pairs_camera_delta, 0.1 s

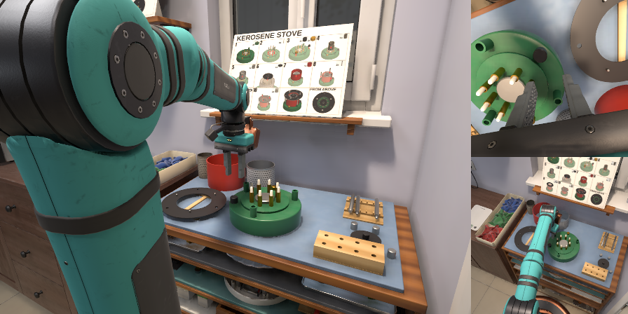R -2 47 806, 3 95 30, -84 -14 52, 36. Camera 449, -3 -95 -31

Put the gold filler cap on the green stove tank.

position x=+4 y=-20 z=+17 rotation rx=-0.6 ry=-20.1 rz=-6.4
